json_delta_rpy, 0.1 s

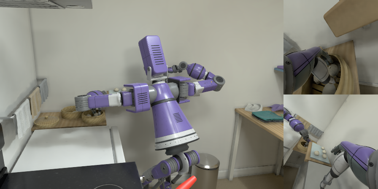R 353 -198 294, 31 35 -88, 59 66 47, 96, tips 15 -12 123, 21 106 124, 4 106 125, -13 107 122. L 513 282 35, 14 2 -99, -97 -19 -14, 47, tips 14 -15 124, 23 -78 126, 7 -77 125, -10 -40 66. Base. Camera -1124 892 724, 81 -51 -29, -53 -85 2

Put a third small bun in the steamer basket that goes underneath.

{"left": {"position": {"x": 0.1, "y": -0.2, "z": 8.9}}}
